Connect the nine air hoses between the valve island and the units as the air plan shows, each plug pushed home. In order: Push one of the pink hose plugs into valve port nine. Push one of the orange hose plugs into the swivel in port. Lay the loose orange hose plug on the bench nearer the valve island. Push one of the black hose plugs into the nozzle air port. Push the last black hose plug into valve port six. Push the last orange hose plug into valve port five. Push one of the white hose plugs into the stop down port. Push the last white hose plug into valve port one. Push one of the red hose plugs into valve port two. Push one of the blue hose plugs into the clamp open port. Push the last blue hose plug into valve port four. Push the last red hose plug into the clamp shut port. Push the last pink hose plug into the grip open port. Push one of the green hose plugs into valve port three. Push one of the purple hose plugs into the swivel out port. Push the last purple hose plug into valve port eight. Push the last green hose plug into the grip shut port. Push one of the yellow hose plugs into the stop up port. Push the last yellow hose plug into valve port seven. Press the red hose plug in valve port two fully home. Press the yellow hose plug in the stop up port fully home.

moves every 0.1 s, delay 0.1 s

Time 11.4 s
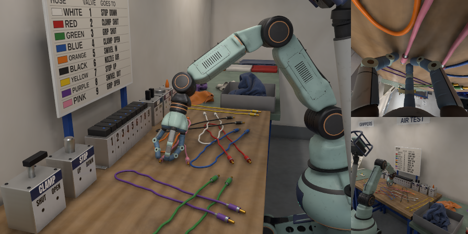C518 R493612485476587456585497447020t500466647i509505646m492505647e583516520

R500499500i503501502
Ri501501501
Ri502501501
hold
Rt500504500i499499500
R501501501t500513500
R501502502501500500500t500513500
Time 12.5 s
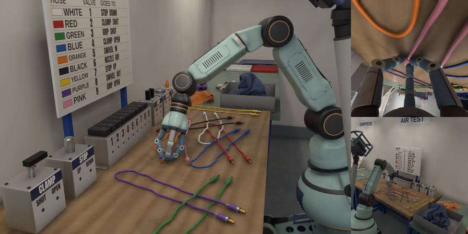C518 R493612486476587457585497447010t500480647i507506646m491506647e584516520

R501508499t500525483i469480470m532479469
Rt500527483m531480470
Ri469481470m531480469
hold
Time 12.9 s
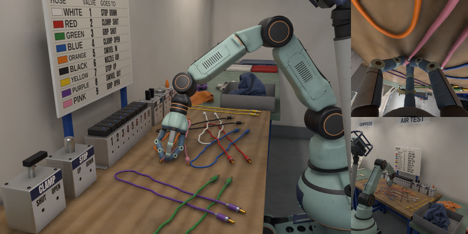C518 R493613486475587457585498447005t500482645i505504644m495505645e583516520

Rm532480468
hold
hold
R499498499
R497489500500503499500
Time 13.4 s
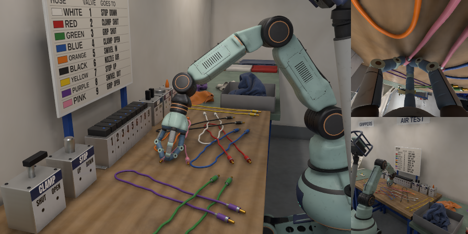C518 R493613486476587457585497447005t500482645i505504644m495505645e583516520

R496477514500513500500t500524486i471482473m529481472
R497470532501523500500t500519491i477485481m524485480
R499472545501531500500t500520490i476485480m525484479
R500480550501534500500t500523487i473483475m528482474
